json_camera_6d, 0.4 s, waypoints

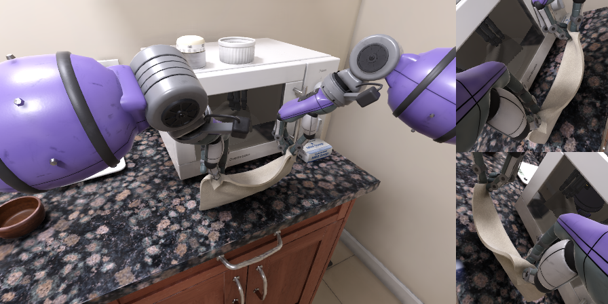R 137 -5 514, 0 83 56, -90 -24 35, 0, tips 16 42 122, 21 58 125, 4 56 124, -13 52 121. L -23 40 444, 0 83 56, -26 54 -80, 0, tips 17 -44 121, 21 -59 125, 4 -55 124, -12 -52 122. Camera 413, 0 -83 -56
{"right": {"position": [0.137, -0.005, 0.514], "rotation": [-0.426, 0.507, -0.749, -0.904, -0.240, 0.352], "gripper": 0.000, "thumb": [0.016, 0.042, 0.122], "index": [0.021, 0.058, 0.125], "middle": [0.004, 0.056, 0.124], "ring": [-0.013, 0.052, 0.121]}, "left": {"position": [-0.023, 0.040, 0.444], "rotation": [0.965, 0.147, -0.217, -0.262, 0.541, -0.799], "gripper": 0.000, "thumb": [0.017, -0.044, 0.121], "index": [0.021, -0.059, 0.125], "middle": [0.004, -0.055, 0.124], "ring": [-0.012, -0.052, 0.122]}}

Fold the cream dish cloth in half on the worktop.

{"right": {"position": [0.095, -0.014, 0.484], "rotation": [-0.426, 0.506, -0.750, -0.905, -0.239, 0.353], "gripper": 0.000, "thumb": [0.018, 0.063, 0.112], "index": [0.020, 0.042, 0.119], "middle": [0.004, 0.050, 0.121], "ring": [-0.013, 0.052, 0.121]}, "left": {"position": [-0.067, 0.030, 0.417], "rotation": [0.965, 0.147, -0.217, -0.262, 0.539, -0.801], "gripper": 0.000, "thumb": [0.018, -0.063, 0.112], "index": [0.020, -0.043, 0.119], "middle": [0.005, -0.049, 0.121], "ring": [-0.012, -0.052, 0.122]}}
